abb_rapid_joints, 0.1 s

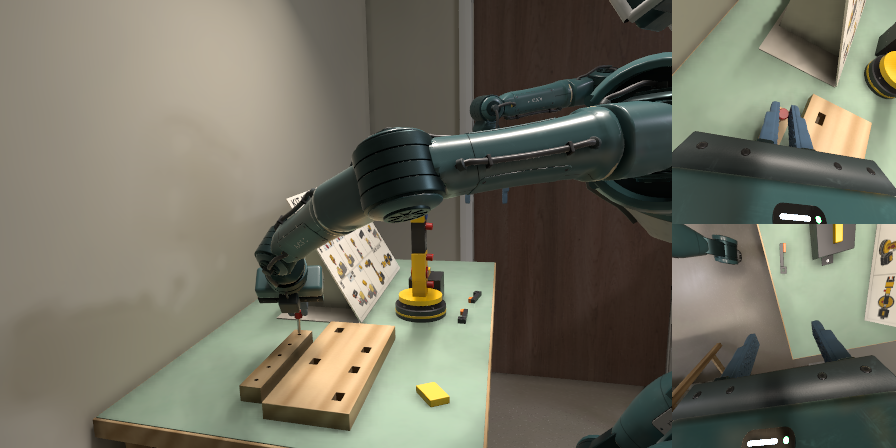R joints 121 56 -119 109 -75 82 -60, 431 -269 981, 0 0 -100, 95 31 0, 74. L joints 85 49 -112 73 140 -33 115, 605 237 838, 39 -59 -71, -84 -55 0, 14. Torso joints 362. Base. Camera 3 922 1164, 58 -79 -18, -81 -58 -5
T_ROB_R: MoveAbsJ [120.5,56.2,-118.7,109.1,-75.3,82.3,-60.0], vmax, fine, tool0;
T_ROB_R: g_MoveTo 73.8;
T_ROB_L: MoveAbsJ [85.1,48.7,-111.7,72.5,139.8,-33.4,114.9], vmax, fine, tool0;
T_ROB_L: g_MoveTo 13.6;
Set_torso [362.3];
Set_base [0.0,0.0,0.0];

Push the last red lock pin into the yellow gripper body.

T_ROB_L: MoveAbsJ [90.0,50.8,-114.2,77.5,135.8,-33.8,118.2], vmax, fine, tool0;
T_ROB_L: g_MoveTo 0.0;
Set_base [0.1,0.0,0.0];
